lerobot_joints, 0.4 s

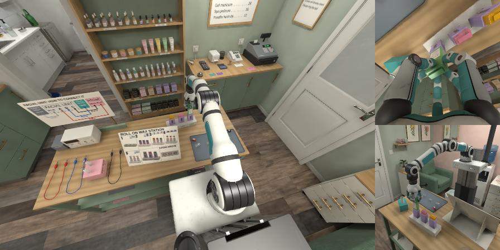R joints 4 70 45 0 67 -8, 782 -52 231, -3 0 -100, 100 6 -3, 22, tips 0 -20 145, 27 -9 147, 11 15 146, -11 16 145, -28 -9 148. Torso joints 925. Base. Head -14 53. Camera 17 168 1003, 58 -15 -80, -25 -97 0
{"j1.pos": 4.1, "j2.pos": 69.9, "j3.pos": 44.5, "j4.pos": -0.4, "j5.pos": 67.3, "j6.pos": -7.7, "grip.pos": 14, "thumb_x.pos": 0.0, "thumb_y.pos": -19.9, "thumb_z.pos": 145.4, "index_x.pos": 27.4, "index_y.pos": -8.6, "index_z.pos": 147.4, "middle_x.pos": 10.8, "middle_y.pos": 15.2, "middle_z.pos": 145.8, "ring_x.pos": -11.1, "ring_y.pos": 15.6, "ring_z.pos": 145.1, "little_x.pos": -28.5, "little_y.pos": -8.6, "little_z.pos": 148.1, "t1.pos": 924.9, "forward.pos": 0.0, "left.pos": 0.0, "turn_left.pos": 0.0, "pan.pos": -14.3, "tilt.pos": 52.7}

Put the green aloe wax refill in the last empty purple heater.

{"j1.pos": 4.1, "j2.pos": 70.8, "j3.pos": 44.5, "j4.pos": -0.3, "j5.pos": 66.5, "j6.pos": -7.6, "grip.pos": 5, "thumb_x.pos": 0.0, "thumb_y.pos": -13.1, "thumb_z.pos": 141.8, "index_x.pos": 4.5, "index_y.pos": -2.6, "index_z.pos": 135.4, "middle_x.pos": 7.7, "middle_y.pos": 3.2, "middle_z.pos": 139.9, "ring_x.pos": -10.0, "ring_y.pos": 8.6, "ring_z.pos": 142.1, "little_x.pos": -3.4, "little_y.pos": -2.6, "little_z.pos": 136.1, "t1.pos": 924.9, "forward.pos": -0.2, "left.pos": 0.2, "turn_left.pos": 0.0, "pan.pos": -14.3, "tilt.pos": 52.7}
